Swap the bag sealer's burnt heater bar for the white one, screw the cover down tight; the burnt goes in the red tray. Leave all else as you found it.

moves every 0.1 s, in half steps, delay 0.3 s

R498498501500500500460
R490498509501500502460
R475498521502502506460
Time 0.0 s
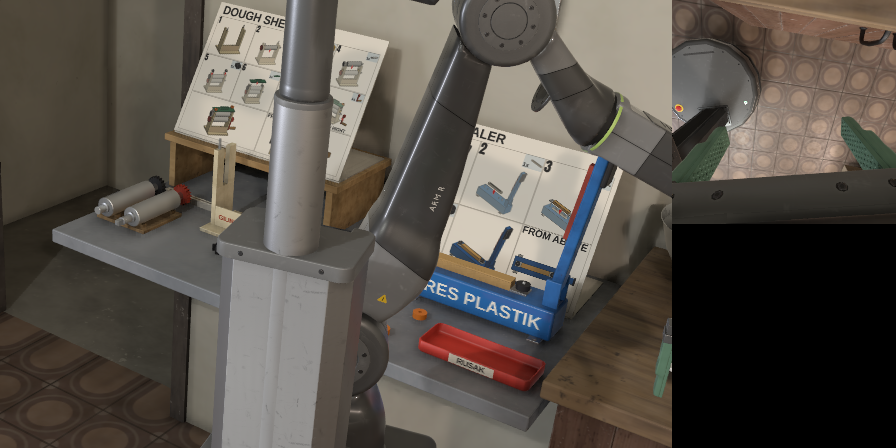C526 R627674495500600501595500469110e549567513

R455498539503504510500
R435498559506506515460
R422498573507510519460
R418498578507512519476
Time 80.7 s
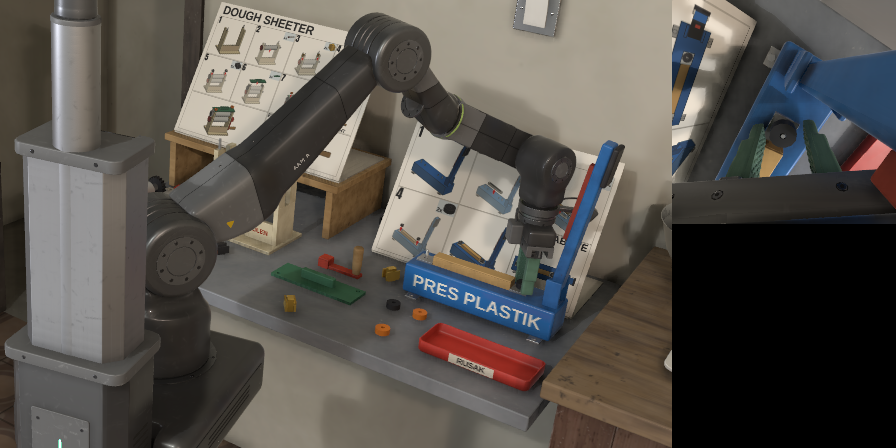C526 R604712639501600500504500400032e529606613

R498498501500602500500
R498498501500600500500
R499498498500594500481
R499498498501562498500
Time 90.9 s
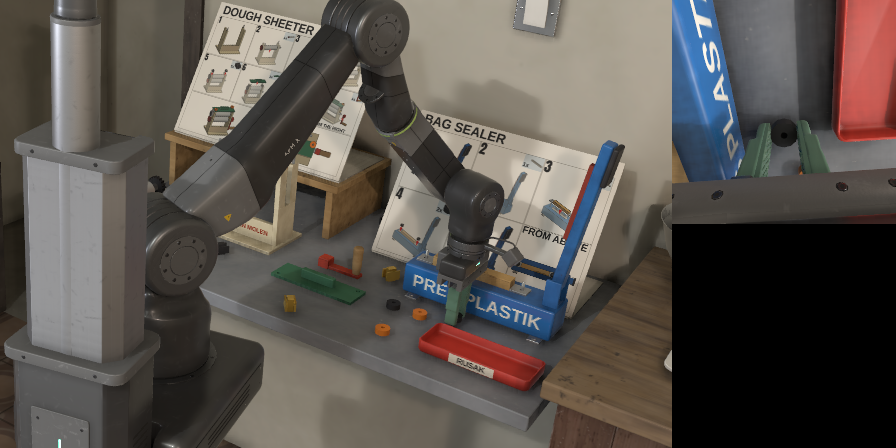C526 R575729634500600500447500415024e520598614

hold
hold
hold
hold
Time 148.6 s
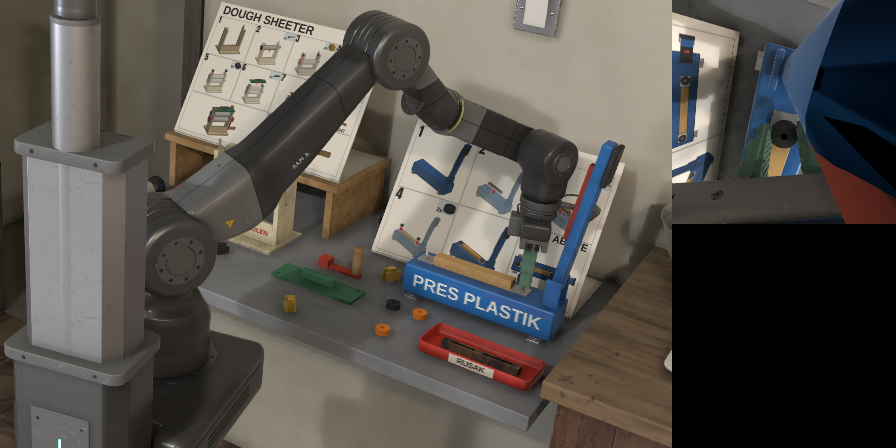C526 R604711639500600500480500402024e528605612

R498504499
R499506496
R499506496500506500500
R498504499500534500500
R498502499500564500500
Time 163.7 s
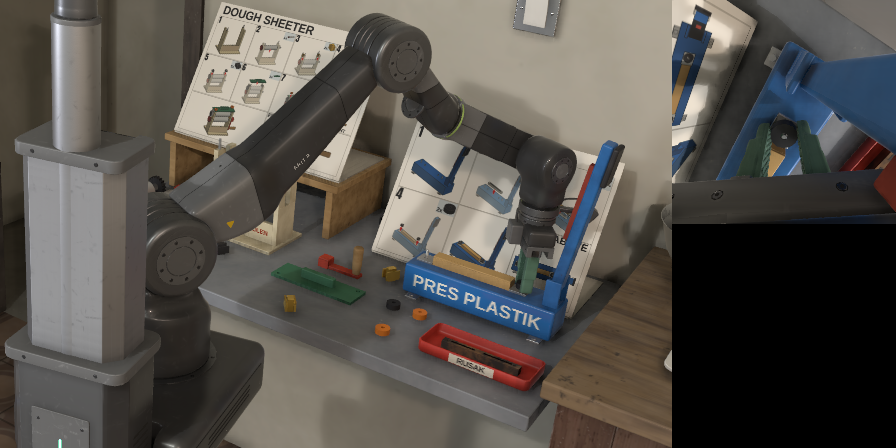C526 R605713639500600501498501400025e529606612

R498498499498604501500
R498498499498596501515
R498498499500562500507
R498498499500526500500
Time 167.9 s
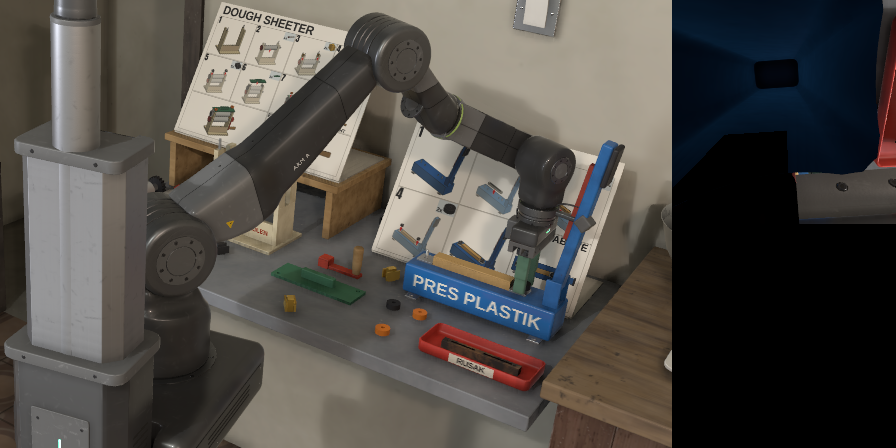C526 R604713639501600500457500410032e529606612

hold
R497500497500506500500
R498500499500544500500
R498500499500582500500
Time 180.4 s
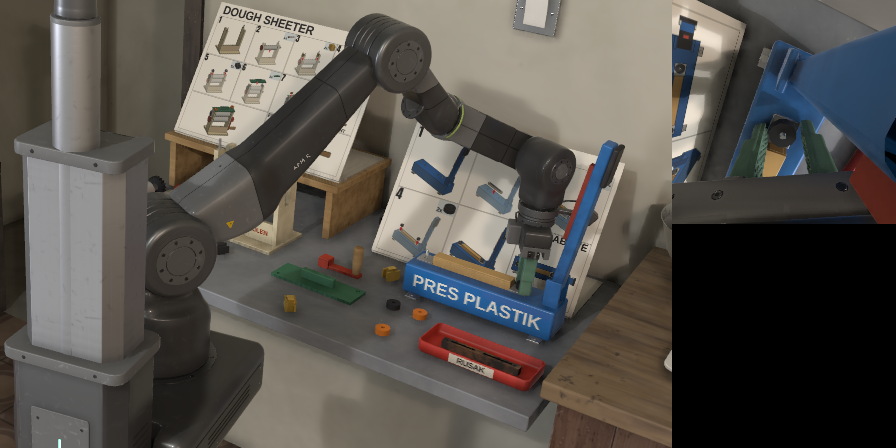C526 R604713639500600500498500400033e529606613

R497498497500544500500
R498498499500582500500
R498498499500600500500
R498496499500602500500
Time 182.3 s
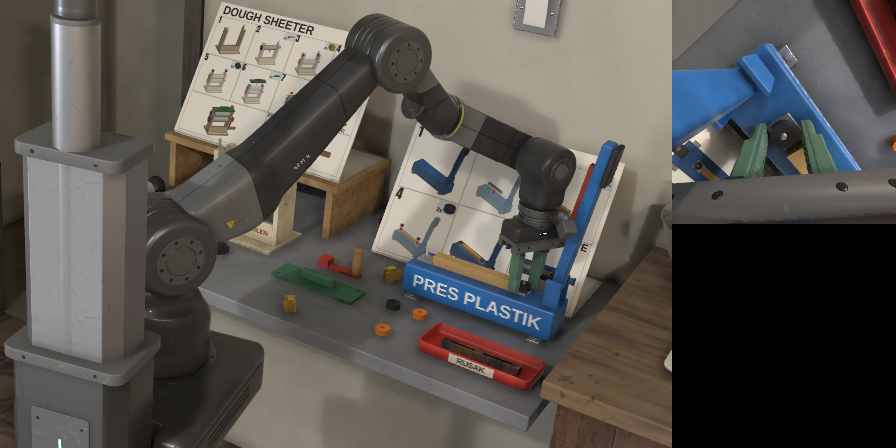C526 R604713639500600500415500447032e529606613

R496496501502404499481
R498498501502438499500
R499500498500476500500
hold
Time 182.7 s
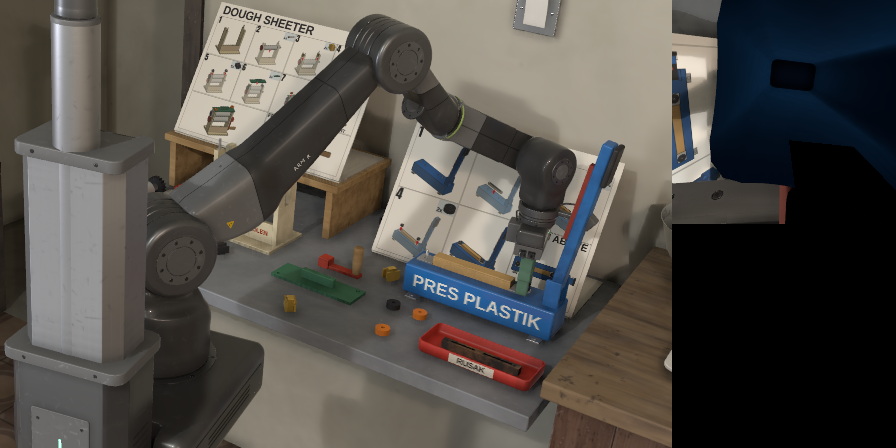C526 R604713639500600500476500403032e529606613

R498498499500506500500
R497498497499542498500
R497496497499582498500
R497496497500598500500
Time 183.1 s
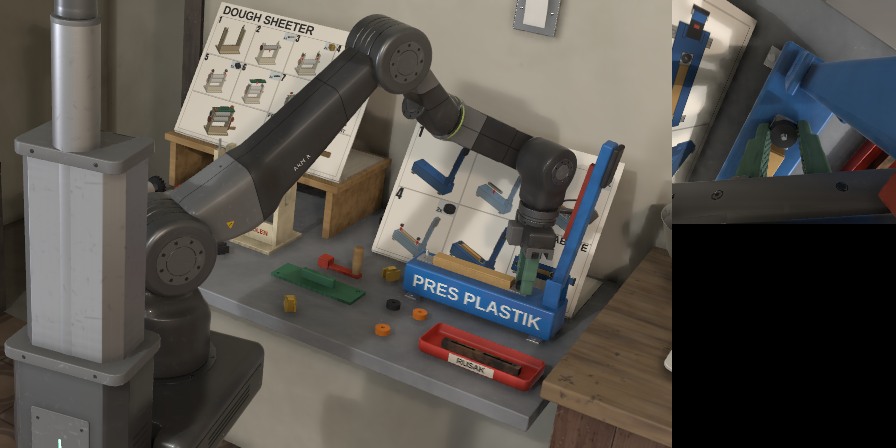C526 R605713639500600500504500400025e529607613

R498496499500602500500
R498496499500604500500
R498496499500596500515
R498496499500562500507
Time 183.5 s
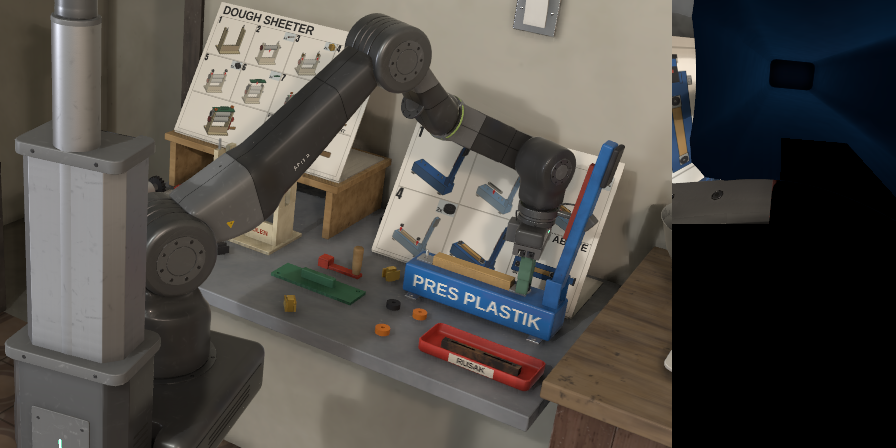C526 R604713639501600500455500411025e529606613

R498496499500526500500
hold
R498498499501494502500
R498500499500458500500
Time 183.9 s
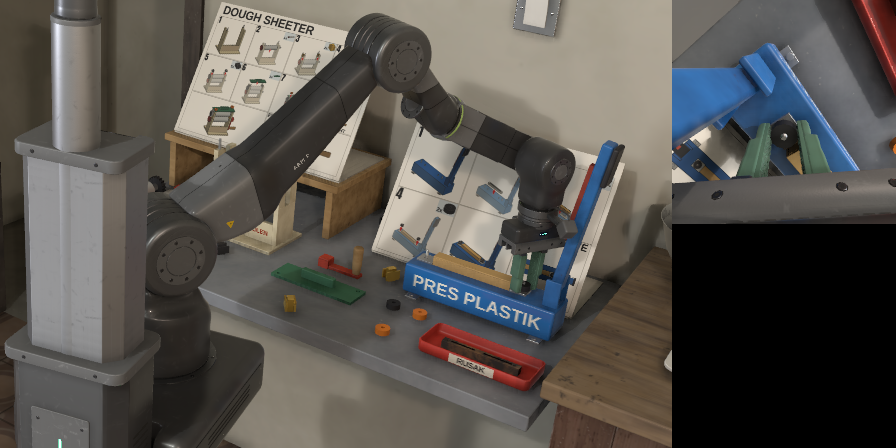C526 R604713639501600500410500456025e529606613

R498498499500420500500
R498496499500402500500
R498498499500398500500
R498500499500398500500
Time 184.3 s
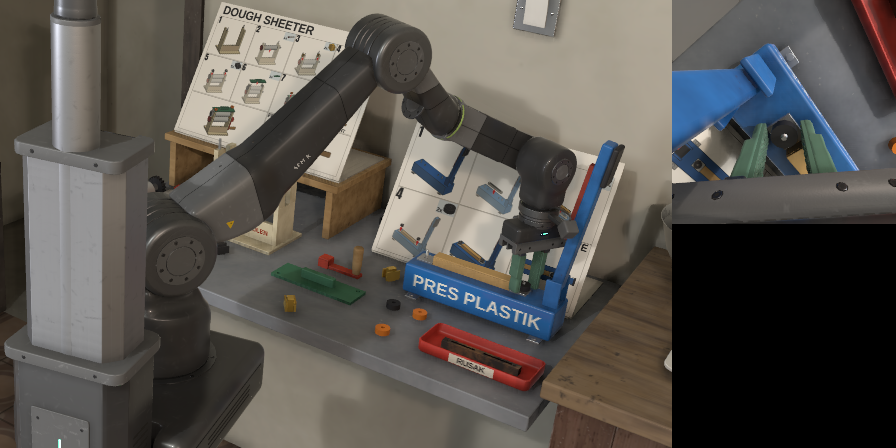C526 R604713639500600500415500447032e529606612

R498498499500404500481
R498498499500438500500
R498498499500476500500
R496498499500494500500
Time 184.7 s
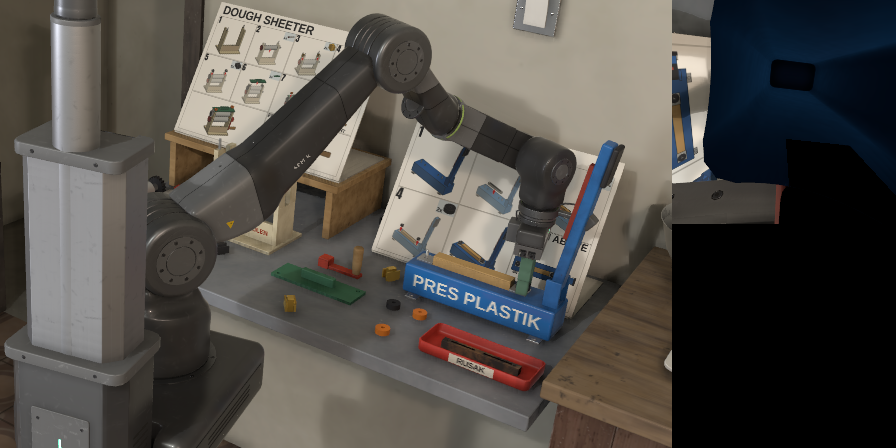C526 R604713639500600500484500401032e529606612

R497498497500506500500
R497498497500542500500
R497498497500582500500
R497498497500600500500
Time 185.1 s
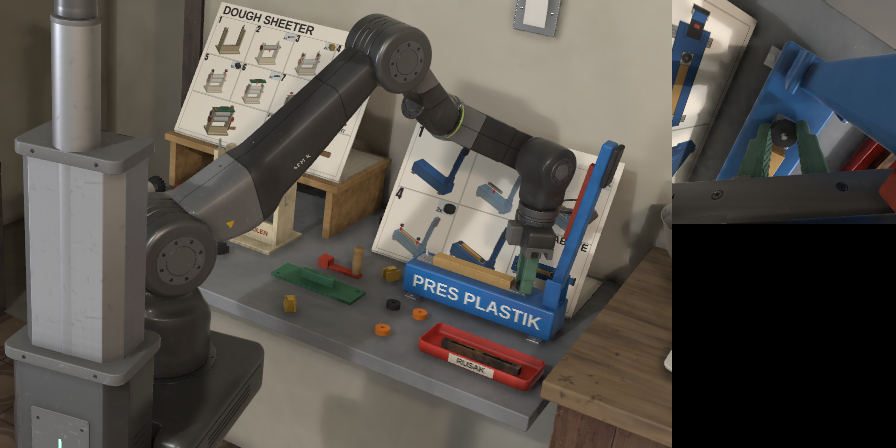C526 R604713639500600500504500400023e529606613

R499498496500606500500
R499498496498608501500
R499498496498602501500
R497498497500566500500
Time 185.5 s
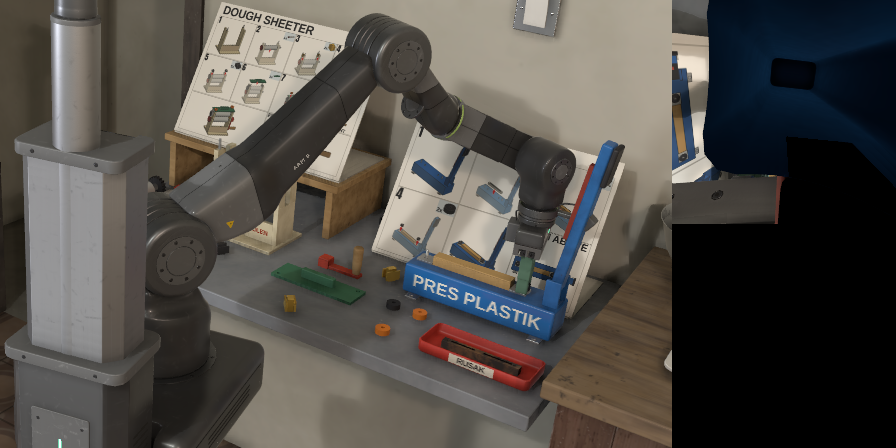C526 R604713639500600500457501410023e529606612

hold
hold
hold
R498498499500506500514
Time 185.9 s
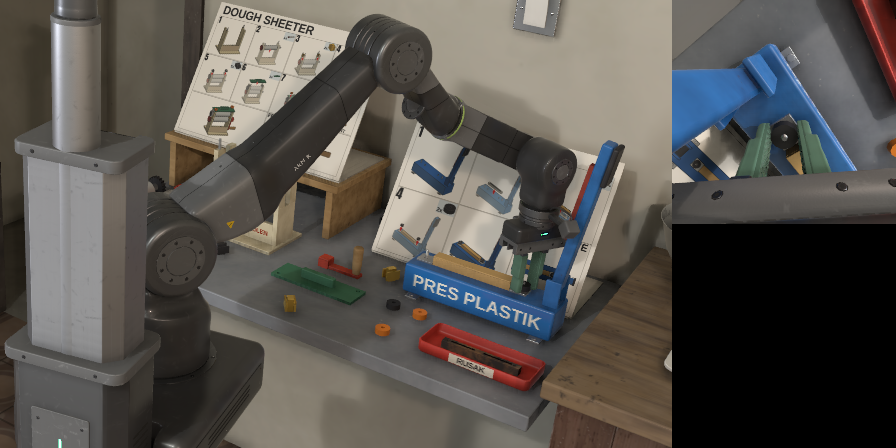C526 R604713639500600500411500455025e529606612

R498498499500508500507
hold
R498498499500498500500
R498498501500460500500
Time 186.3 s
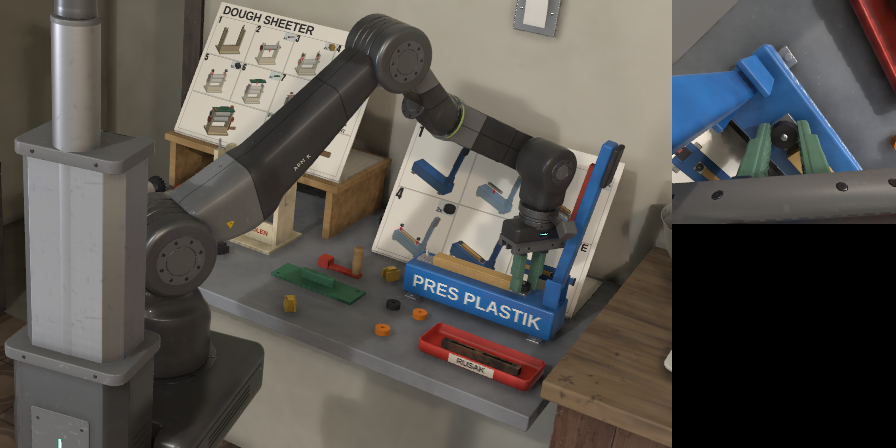C526 R604713639500600500410500456025e529606612

R498498501500420500500
R498498501499402498500
R498496499499398498500
R496496499500398500500
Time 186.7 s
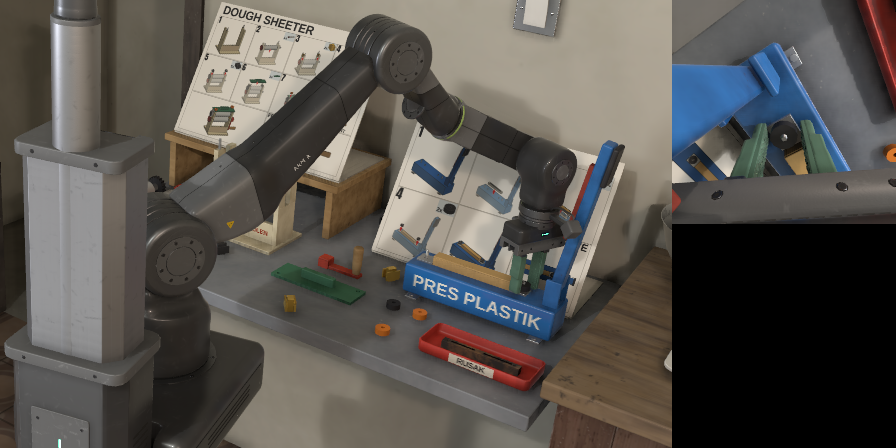C526 R604713639500600500420500439032e529606612

R498498499500406500481
R498498499500440500500
R498498499500474500500
hold
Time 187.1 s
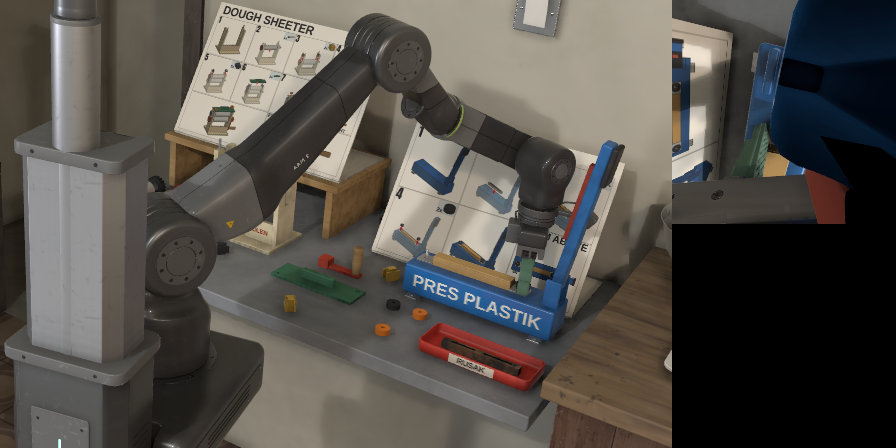C526 R604713639501600500485500401032e529606613

R497498497500506500500
R497498497500542500500
R499498496500584500500
R499498496500604500500
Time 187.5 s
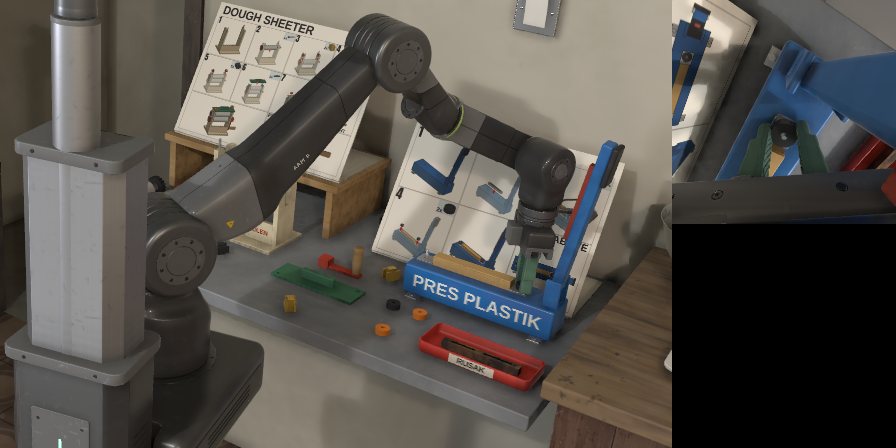C526 R604713639501600500503500400023e529606613

R497498497500606500500
R497498497500606500500
R497498497500600500500
R497498497500564500500
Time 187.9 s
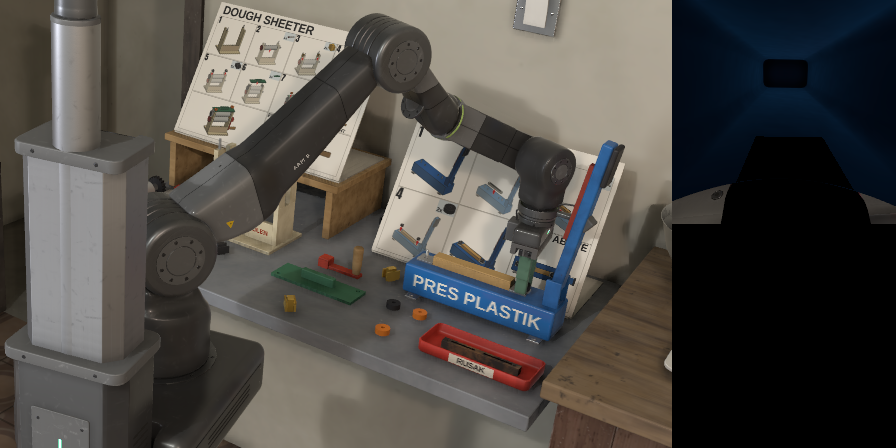C526 R604713639500600500440500420025e529606613

R497498497
R497498497500510500500
hold
hold
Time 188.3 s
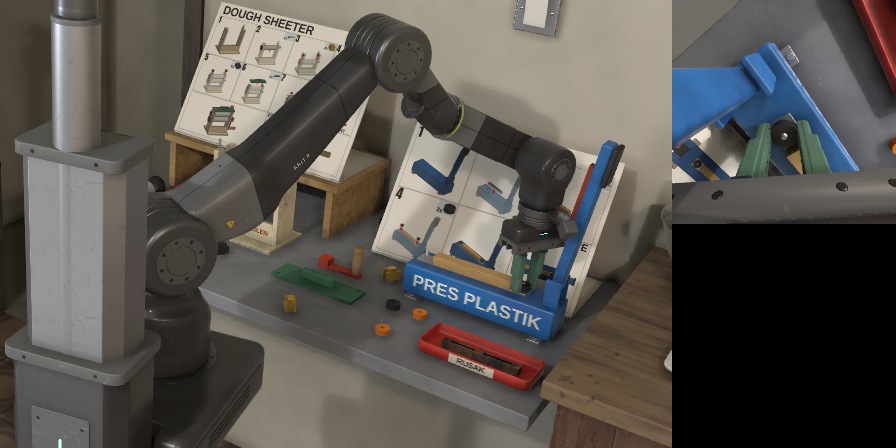C526 R604713639500600500411500454025e529606612

R497498497498504501515
R497498497498504501511
hold
R498498499500502500500
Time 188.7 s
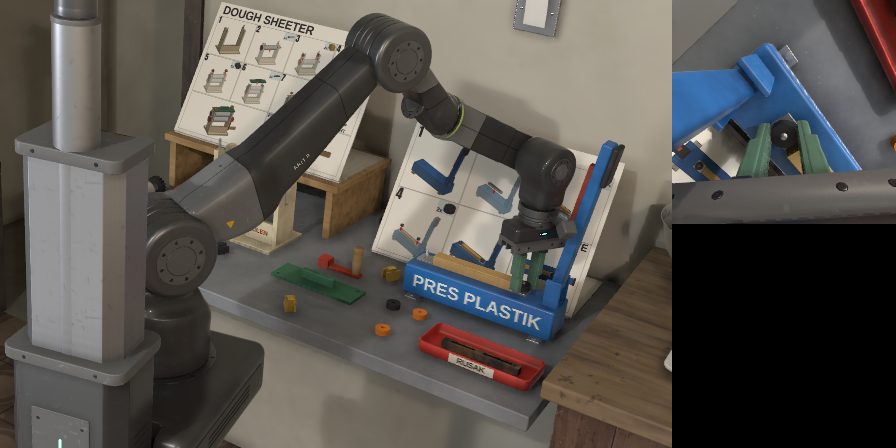C526 R604713639500600500411500455025e529606612

R498496501
R496482499
R491466498500500500504
R471456502500494500500
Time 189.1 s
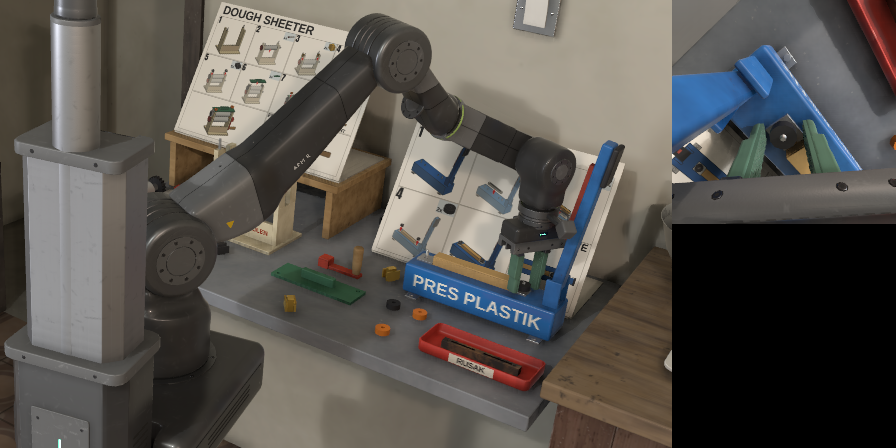C526 R604713639500600500410500456036e529606612

R447458504500488500500
R421470505500480500500
R404484505500474500500
R398492505500470500500
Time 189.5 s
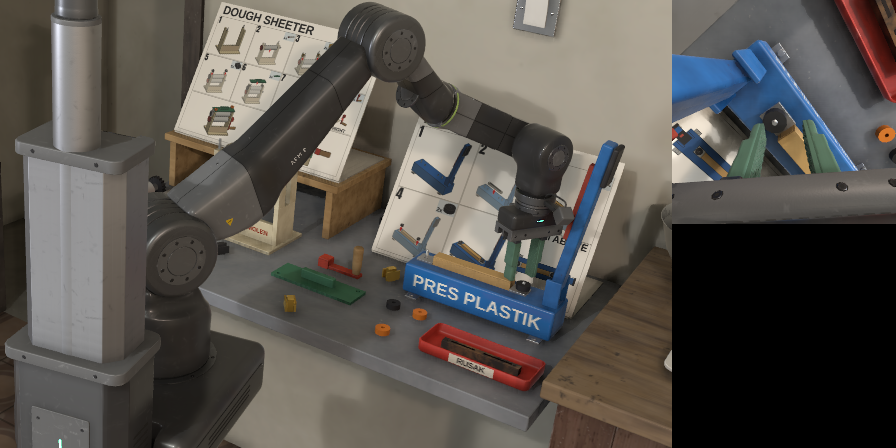C526 R600706639500600500412500453036e526602611

R395496503500466500500
R393496504500466500500
R394498506500466500500
R398508507501470502500
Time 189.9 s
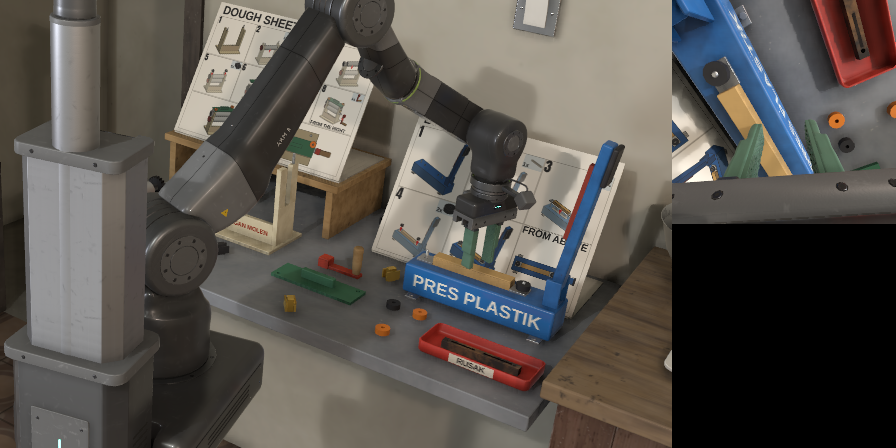C526 R579703640501600500423500436040e513590610

R408522506501474502500
R431540504500480500500
R453550502500488500500
R475548500501494502500
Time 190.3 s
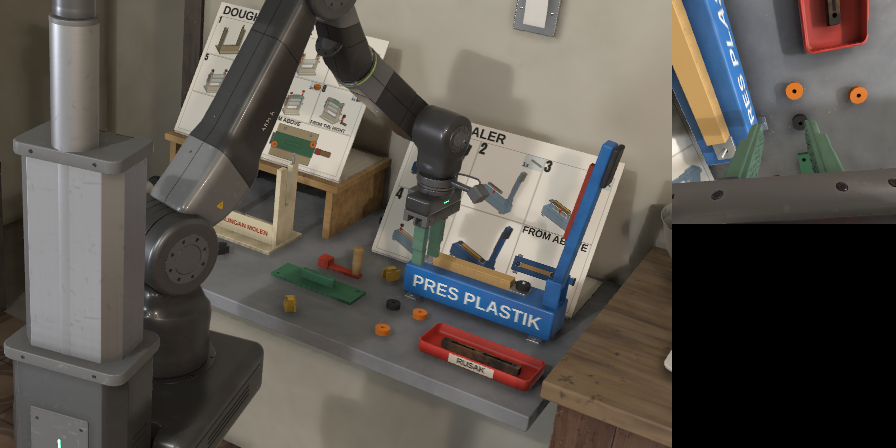C526 R557705642501600500441500420040e500582609

R489536499
R496522499
R498510499
hold
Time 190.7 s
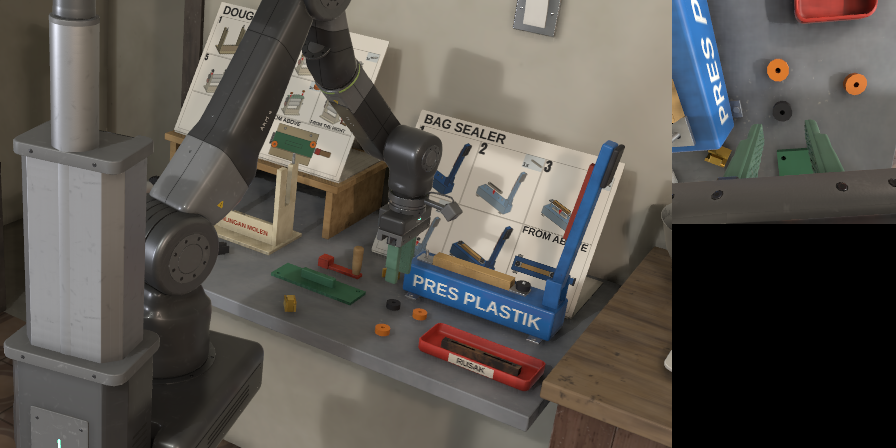C526 R549715642500600500448500415040e498583613

hold
hold
R498512501
R498526501
R498538501
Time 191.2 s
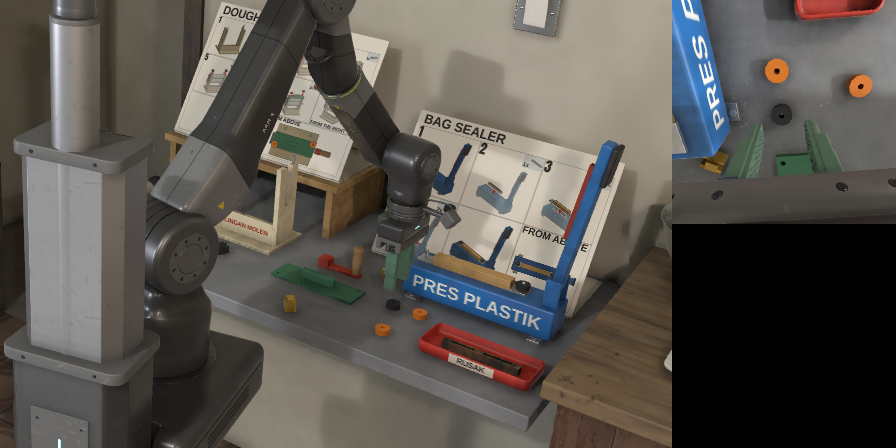C526 R549717642500600500448500415040e500584615

R498542501
R498534501
R500522500
R500512500
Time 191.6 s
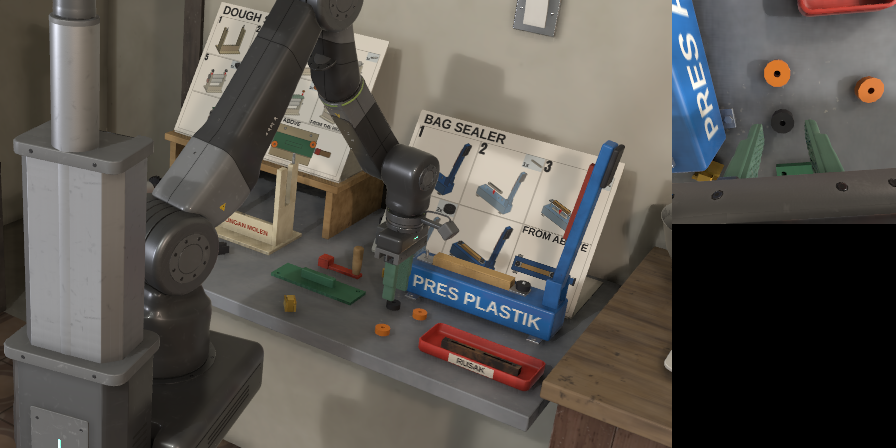C526 R549725643500600500448500415040e504589619

R498508501
hold
R498500499
R498498499500500500473
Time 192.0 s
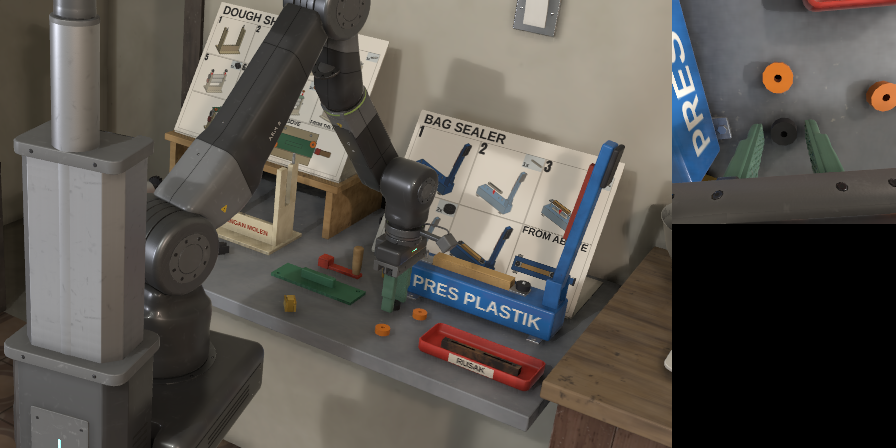C526 R549729643500600500448500415040e505591621

hold
hold
R499500498
hold
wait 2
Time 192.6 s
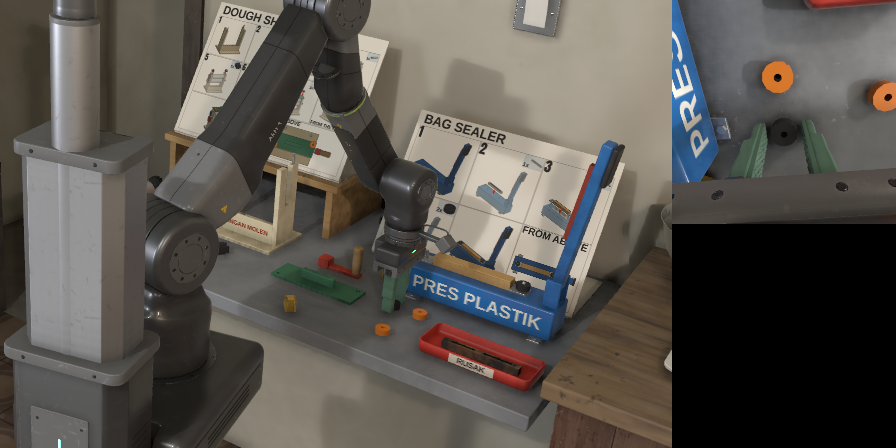C526 R549729643500600500448500415023e505591621

hold
R498480499
R498462499
R498456499
R498460501
R498472501
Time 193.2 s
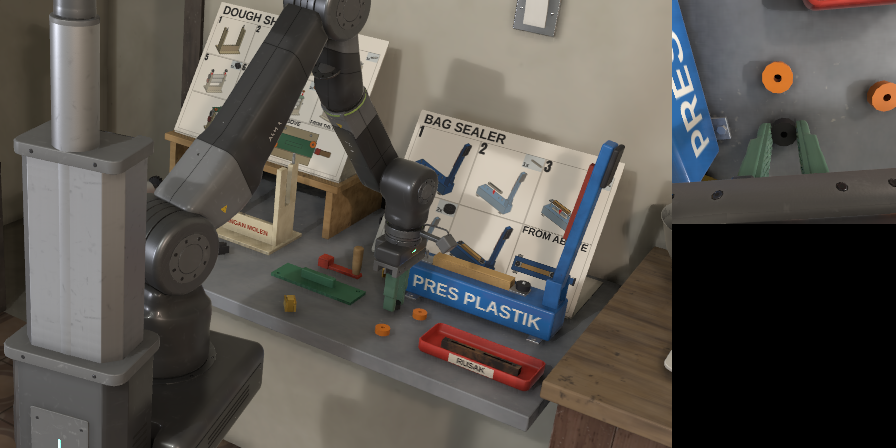C526 R549726643500600500448500415023e504589619

R500486500
R499494498
hold
R498498499
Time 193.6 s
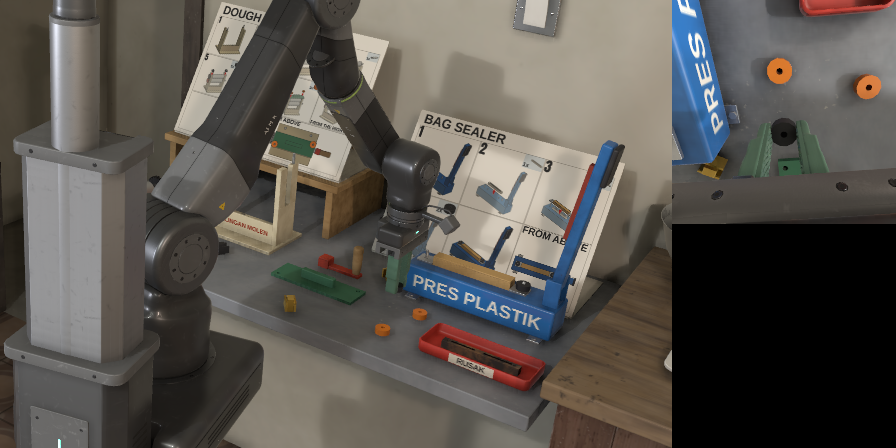C526 R549719643500600500448500415023e501586616

hold
R498496499
R498482499
R500466500
R506446507499494498500
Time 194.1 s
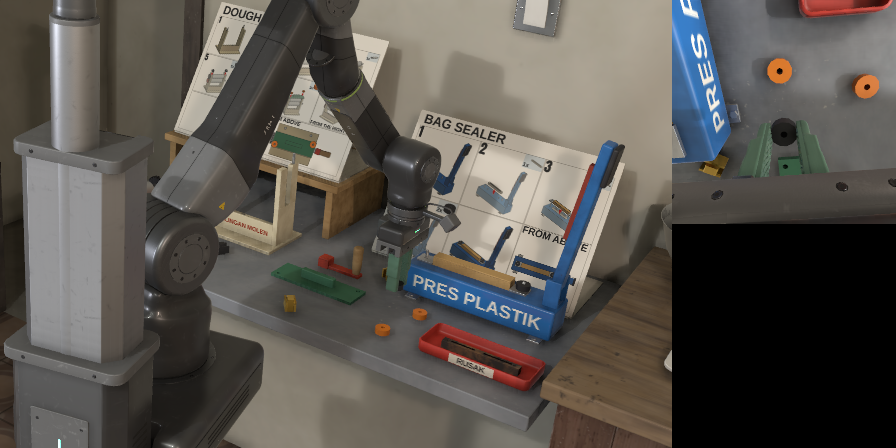C526 R549719643500600500448500415023e501586616

R511436518500486500500
R521444534500478500500
R534460549500472500500
R544480563500470500500
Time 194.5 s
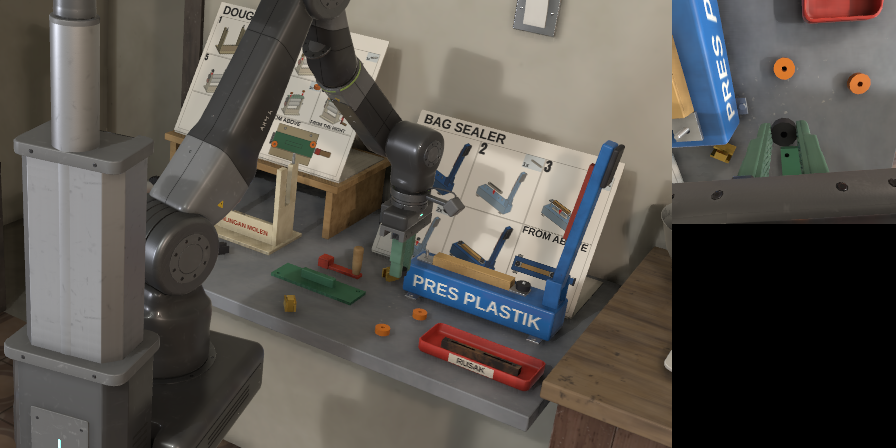C526 R550710644501600500451500413023e498583613

R545496567500472500500
R538506558500478500500
R528510542502484499500
R516514522502490499500
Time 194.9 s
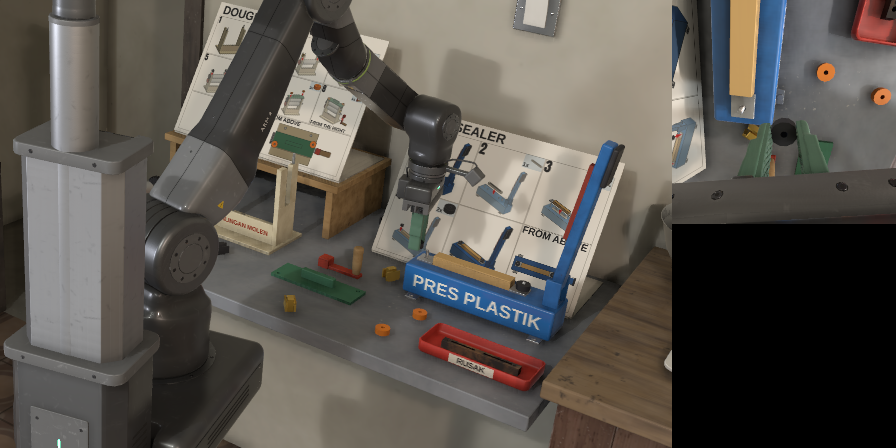C526 R559704658500600500472500404023e500586618

R505514509
R499512502
R498508499
hold
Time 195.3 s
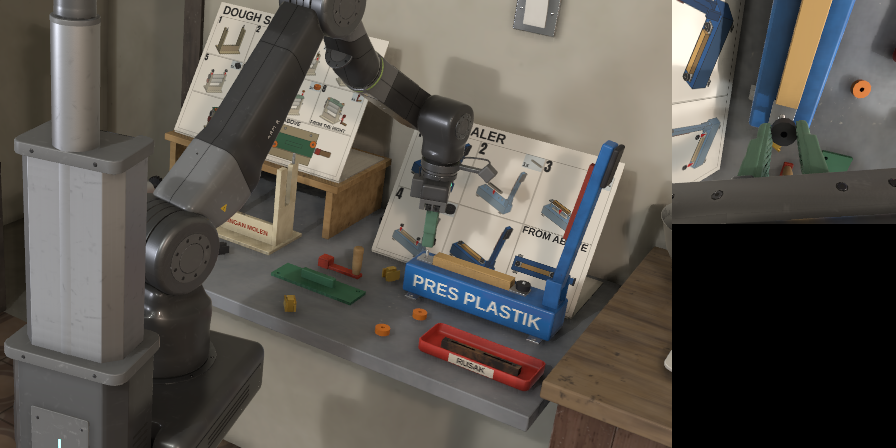C526 R564706664500600500480500402023e504591622

hold
hold
hold
R498500499
R500502500
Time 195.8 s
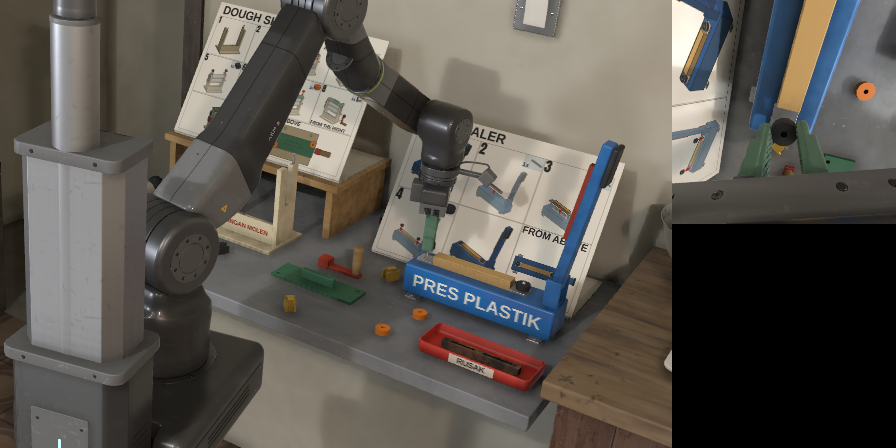C526 R564708664500600500480500402023e504592622

R500502500
R498504499
R497504497
R498504499
R498504499
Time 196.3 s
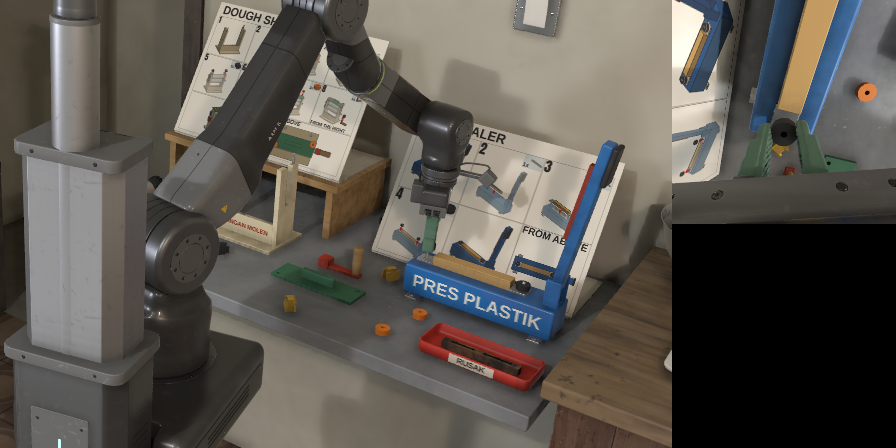C526 R564709665500600500480500402023e505592623

R498504499
R499504498
hold
hold
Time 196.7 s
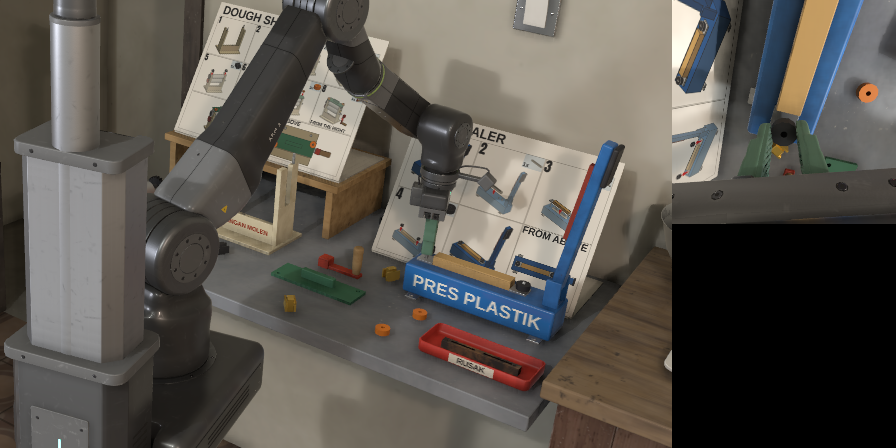C526 R564710664500600500480500402023e505593623

R498498499499500498500
hold
hold
R498502499
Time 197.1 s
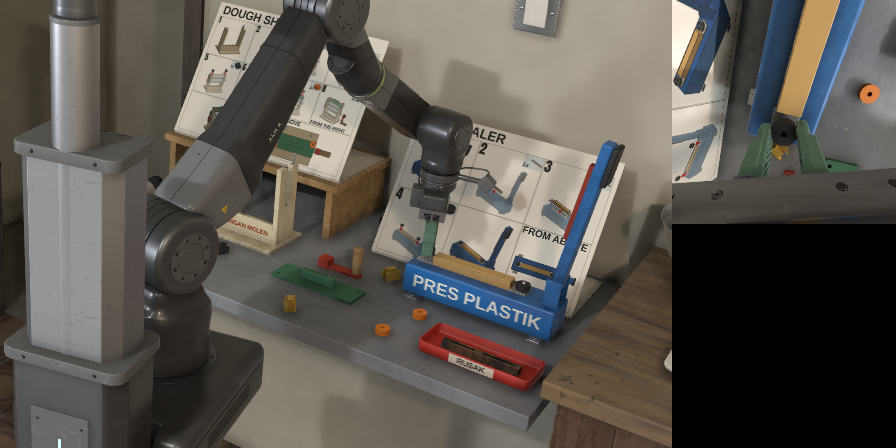C526 R564711664500600500480500402023e505593623

R498504499
R498506499
R498504499500506500500
R498502499500534500500
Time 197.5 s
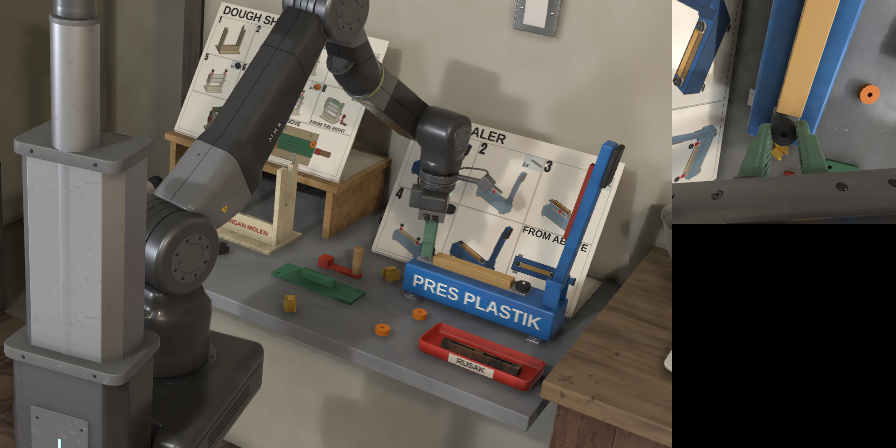C526 R564711664501600500480500402023e505593624

R499500498500564500500
R499500498500578500500
R499500498500580500500
R499500498500580500500
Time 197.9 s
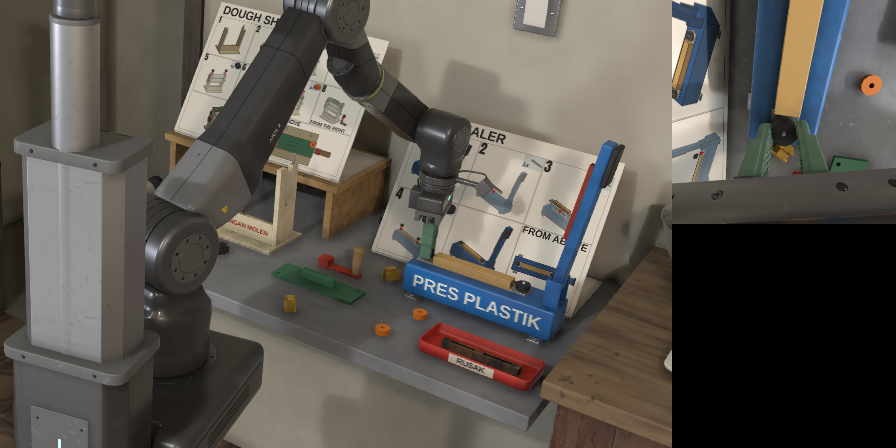C526 R564712665500600500463500407023e505593624

R499500498500574500514
R499502498500550500509
R499502498500522500500
hold
